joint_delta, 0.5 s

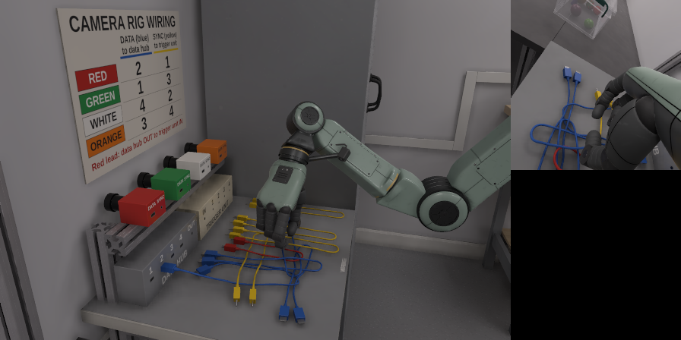R joints -21 32 94 37 -109 -56, 561 319 70, 1 0 -100, -8 100 0, 11, tips 23 35 128, 27 77 136, 8 52 89, -13 48 80. Torso joints 544. Camera 197 963 512, 53 -77 -36, -83 -56 0

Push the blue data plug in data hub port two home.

R500500500500500500504t500500500i500509507m500500500r500500499
